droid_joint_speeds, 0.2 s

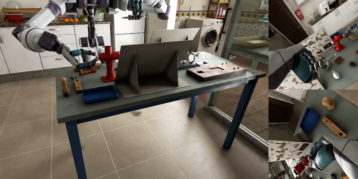R joints 74 46 -47 86 106 -58 92, 814 -139 931, -3 100 0, 42 1 -91, 16, tips 22 38 154, 34 73 155, 9 76 155. L joints 91 61 -39 138 65 -103 62, 566 230 1128, 0 0 -100, -100 0 0, 32, tips 21 -32 153, 33 -84 154, 9 -84 154. Torso joints 429. Base. Camera 1776 -274 1230, -81 34 -47, 37 93 1

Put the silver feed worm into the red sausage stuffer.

[0.02, -0.03, -0.02, 0.02, -0.05, 0.02, 0.06, 0.95, 0.001, 0.016, 0.000, 0.000, -0.022, 0.001, 0.000, -0.015, 0.000, -0.01, 0.02, 0.01, 0.00, 0.01, 0.02, -0.01, 0.86, 0.000, 0.000, 0.000, 0.000, 0.000, 0.000, 0.000, 0.000, 0.000, 0.000, 0.000, -0.001, 0.00]
